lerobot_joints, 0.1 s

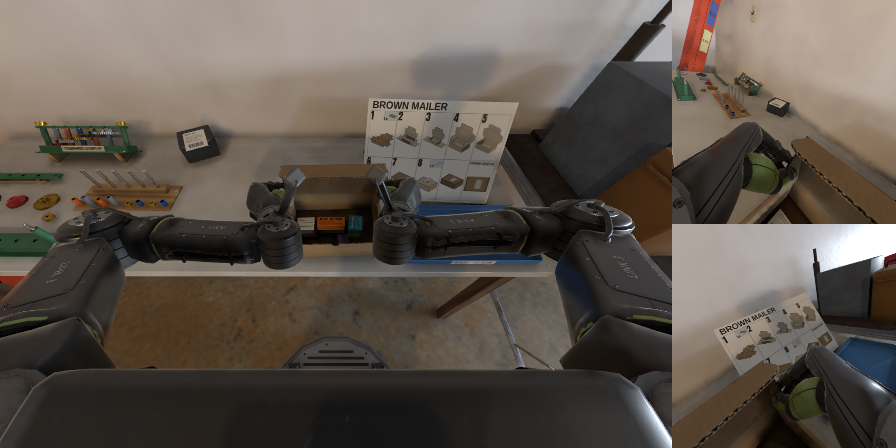R joints 67 35 -92 130 1 -110 159, 483 -114 898, 74 32 -59, 47 -87 12, 0, tips 18 38 124, 20 55 127, 4 48 124, -12 47 120, -27 49 109. L joints 63 34 -89 131 -2 -117 158, 473 128 897, 77 -25 -59, -40 -91 -12, 0, tips 19 -38 125, 23 -55 127, 4 -49 122, -12 -48 120, -28 -49 110. Torso joints 343. Base. Head 0 55. Camera 93 1 1300, 57 0 -82, 0 -100 0
{"right_j1.pos": 67.3, "right_j2.pos": 35.1, "right_j3.pos": -92.4, "right_j4.pos": 129.9, "right_j5.pos": 0.6, "right_j6.pos": -110.3, "right_j7.pos": 159.4, "right_grip.pos": 0, "right_thumb_x.pos": 17.9, "right_thumb_y.pos": 37.8, "right_thumb_z.pos": 123.9, "right_index_x.pos": 20.1, "right_index_y.pos": 54.6, "right_index_z.pos": 126.8, "right_middle_x.pos": 4.4, "right_middle_y.pos": 48.0, "right_middle_z.pos": 123.7, "right_ring_x.pos": -11.7, "right_ring_y.pos": 47.1, "right_ring_z.pos": 120.2, "right_little_x.pos": -27.4, "right_little_y.pos": 49.3, "right_little_z.pos": 109.3, "left_j1.pos": 62.9, "left_j2.pos": 34.1, "left_j3.pos": -88.7, "left_j4.pos": 130.6, "left_j5.pos": -2.2, "left_j6.pos": -116.6, "left_j7.pos": 158.1, "left_grip.pos": 0, "left_thumb_x.pos": 18.6, "left_thumb_y.pos": -38.3, "left_thumb_z.pos": 124.6, "left_index_x.pos": 23.0, "left_index_y.pos": -54.9, "left_index_z.pos": 127.0, "left_middle_x.pos": 4.0, "left_middle_y.pos": -49.2, "left_middle_z.pos": 122.2, "left_ring_x.pos": -12.2, "left_ring_y.pos": -48.0, "left_ring_z.pos": 120.2, "left_little_x.pos": -27.5, "left_little_y.pos": -49.0, "left_little_z.pos": 109.6, "t1.pos": 342.5, "forward.pos": 0.0, "left.pos": 0.0, "turn_left.pos": 0.0, "pan.pos": 0.1, "tilt.pos": 55.0}

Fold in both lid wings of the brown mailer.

{"right_j1.pos": 64.1, "right_j2.pos": 35.4, "right_j3.pos": -93.8, "right_j4.pos": 130.6, "right_j5.pos": -5.3, "right_j6.pos": -109.3, "right_j7.pos": 159.4, "right_grip.pos": 0, "right_thumb_x.pos": 11.6, "right_thumb_y.pos": 55.9, "right_thumb_z.pos": 116.0, "right_index_x.pos": 19.5, "right_index_y.pos": 35.6, "right_index_z.pos": 118.8, "right_middle_x.pos": 4.7, "right_middle_y.pos": 44.4, "right_middle_z.pos": 121.8, "right_ring_x.pos": -11.7, "right_ring_y.pos": 47.9, "right_ring_z.pos": 120.2, "right_little_x.pos": -27.5, "right_little_y.pos": 49.2, "right_little_z.pos": 109.3, "left_j1.pos": 57.6, "left_j2.pos": 34.0, "left_j3.pos": -87.7, "left_j4.pos": 131.1, "left_j5.pos": -9.4, "left_j6.pos": -115.2, "left_j7.pos": 155.0, "left_grip.pos": 0, "left_thumb_x.pos": 12.4, "left_thumb_y.pos": -57.5, "left_thumb_z.pos": 116.6, "left_index_x.pos": 18.9, "left_index_y.pos": -33.2, "left_index_z.pos": 117.7, "left_middle_x.pos": 4.1, "left_middle_y.pos": -49.0, "left_middle_z.pos": 122.1, "left_ring_x.pos": -12.2, "left_ring_y.pos": -48.3, "left_ring_z.pos": 120.2, "left_little_x.pos": -27.6, "left_little_y.pos": -49.0, "left_little_z.pos": 109.6, "t1.pos": 341.6, "forward.pos": 0.0, "left.pos": -0.1, "turn_left.pos": 0.0, "pan.pos": 0.0, "tilt.pos": 55.0}
